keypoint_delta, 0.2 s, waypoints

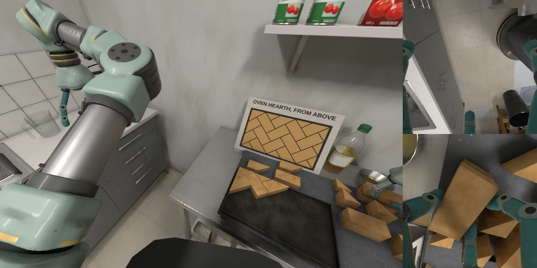R 674 514 268, 0 100 0, -63 0 -78, 52, tips 0 -44 147, 25 15 145, -24 15 146. L -365 248 430, 0 100 0, 99 0 -14, 142, tips 0 82 147, 71 -41 147, -71 -41 147. Base. Camera 627, 0 63 78, 100 0 0

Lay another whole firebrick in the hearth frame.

R488472499490500488508500513t500514497i500492499m503489497 L500500499500499501500500501 B500500500
